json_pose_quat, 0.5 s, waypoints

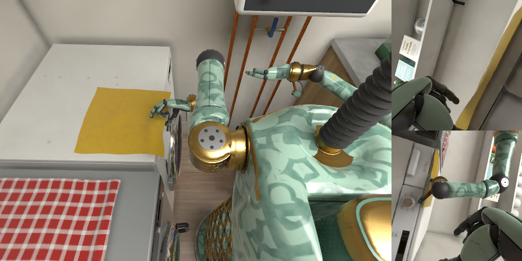R 469 7 949, 64 64 -42, -52 77 38, 28, tips 13 11 104, 13 68 106, 5 37 62. L 318 337 860, -42 64 -64, 0 -71 -70, 31, tips 13 -9 104, 13 -70 105, 5 -37 62. Camera -115 217 1439, 56 -1 -83, 1 -100 2
{"right": {"position": [0.469, 0.007, 0.949], "rotation": [0.442, -0.147, 0.830, 0.307], "gripper": 0.028, "thumb": [0.013, 0.011, 0.104], "index": [0.013, 0.068, 0.106], "middle": [0.005, 0.037, 0.062]}, "left": {"position": [0.318, 0.337, 0.860], "rotation": [0.371, -0.903, -0.081, 0.200], "gripper": 0.031, "thumb": [0.013, -0.009, 0.104], "index": [0.013, -0.070, 0.105], "middle": [0.005, -0.037, 0.062]}}

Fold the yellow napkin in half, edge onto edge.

{"right": {"gripper": 0.029, "index": [0.013, 0.068, 0.105]}, "left": {"position": [0.318, 0.338, 0.871], "rotation": [0.372, -0.903, -0.081, 0.200], "gripper": 0.032}}
